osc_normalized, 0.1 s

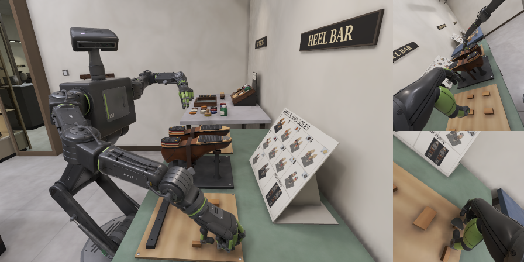R 679 -381 818, 0 0 -100, 97 23 0, 23, tips 16 21 106, 16 73 107, 6 43 74, -10 41 66, -21 39 59. L 315 317 1032, 19 -28 -94, -51 79 -34, 67, tips 15 -6 124, 24 -88 126, 7 -87 126, -10 -41 66, -22 -39 59. Base. Camera 771 -802 1285, -31 89 -32, 95 32 -4

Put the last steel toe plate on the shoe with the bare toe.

[0.000, 0.000, 0.000, 0.000, 0.000, 0.000, 0.62, 0.005, 0.035, -0.002, 0.004, -0.038, 0.000, 0.000, 0.000, 0.000, 0.000, 0.000, 0.000, 0.000, 0.000, 0.000, 0.000, 0.000, 0.000, 0.000, 0.000, 0.000, -0.38, 0.000, 0.000, 0.000, 0.000, 0.000, 0.000, 0.000, 0.000, 0.000, 0.000, 0.000, 0.000, 0.000, 0.000, 0.000, 0.000, 0.000, 0.000]
